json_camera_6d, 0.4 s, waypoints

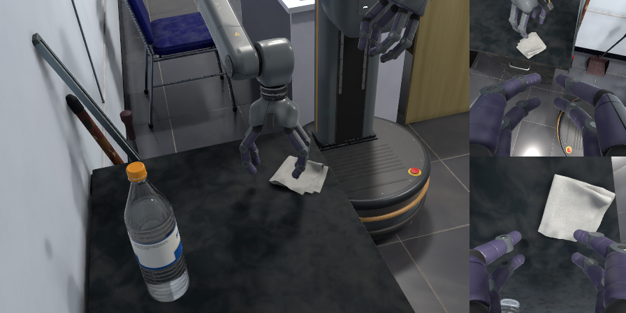R 98 22 1179, 6 88 47, 97 7 -25, 85, tips 22 -52 176, 22 52 176, -22 52 176, -22 -52 176. L 346 -264 1217, -45 82 35, -40 -54 75, 23, tips 22 21 176, 22 -21 176, -22 -21 176, -22 21 176. Camera 817, -10 -78 -62
{"right": {"position": [0.098, 0.022, 1.179], "rotation": [0.251, -0.472, 0.845, 0.966, 0.070, -0.248], "gripper": 0.085, "thumb": [0.022, -0.052, 0.176], "index": [0.022, 0.052, 0.176], "middle": [-0.022, 0.052, 0.176], "ring": [-0.022, -0.052, 0.176]}, "left": {"position": [0.346, -0.264, 1.217], "rotation": [-0.801, -0.197, -0.566, -0.395, -0.536, 0.746], "gripper": 0.023, "thumb": [0.022, 0.021, 0.176], "index": [0.022, -0.021, 0.176], "middle": [-0.022, -0.021, 0.176], "ring": [-0.022, 0.021, 0.176]}}

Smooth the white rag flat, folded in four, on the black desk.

{"right": {"position": [0.098, 0.022, 1.179], "rotation": [0.224, -0.481, 0.848, 0.973, 0.064, -0.221], "gripper": 0.080, "thumb": [0.022, -0.048, 0.176], "index": [0.022, 0.048, 0.176], "middle": [-0.022, 0.048, 0.176], "ring": [-0.022, -0.048, 0.176]}, "left": {"position": [0.346, -0.263, 1.217], "rotation": [-0.800, -0.198, -0.566, -0.396, -0.536, 0.746], "gripper": 0.023, "thumb": [0.022, 0.021, 0.176], "index": [0.022, -0.021, 0.176], "middle": [-0.022, -0.022, 0.176], "ring": [-0.022, 0.021, 0.176]}}
